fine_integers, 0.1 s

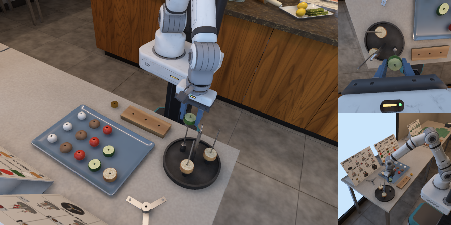R 435 337 183, 0 0 -100, 11 -99 0, 41. Base. Camera 931 534 708, -63 -35 -70, -57 82 10
43550,33742,18348,31365,1652,-33,4097,0,0,0

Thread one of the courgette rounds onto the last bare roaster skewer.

43527,33767,16081,31372,1648,-18,3714,18,0,0
